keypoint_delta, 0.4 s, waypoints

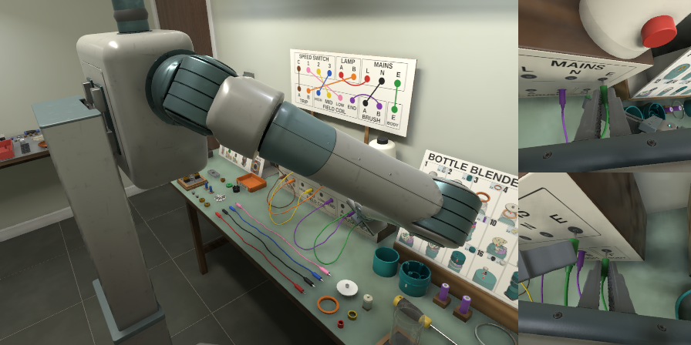R 298 686 926, 13 73 67, 49 55 -68, 12. L 292 605 935, 68 73 -9, 49 -54 -68, 11. Camera 1592, -3 45 89, 100 7 0

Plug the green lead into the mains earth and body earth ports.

R509499507507507492496495507 L509500506495506507505494492
